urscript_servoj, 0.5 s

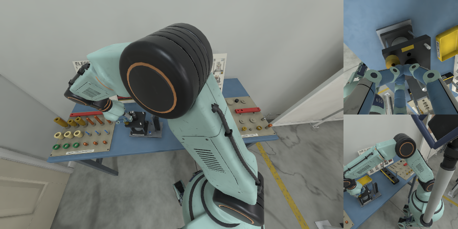R joints -39 26 91 -24 65 122, 430 256 1025, 10 -29 -95, 30 -90 30, 0, tips 0 -2 145, 5 8 147, -9 3 148. Torso joints 280. Base. Head -24 54. Camera 39 180 1520, 53 -24 -81, -41 -91 0
servoj([-0.6772, 0.4554, 1.5922, -0.4111, 1.1365, 2.1257])
rq_move(255)
set_thumb([0.000, -0.002, 0.145])
set_index([0.005, 0.008, 0.147])
set_middle([-0.009, 0.003, 0.148])
set_torso([0.280])
set_base([0.000, 0.000, 0.0000])
set_head([-0.4194, 0.9485])

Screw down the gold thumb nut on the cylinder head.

servoj([-0.7021, 0.4610, 1.6023, -0.4125, 1.1345, 2.1554])
rq_move(239)
set_thumb([0.000, 0.010, 0.138])
set_index([-0.012, -0.007, 0.134])
set_middle([0.013, -0.007, 0.133])
set_base([0.000, 0.000, 0.0003])
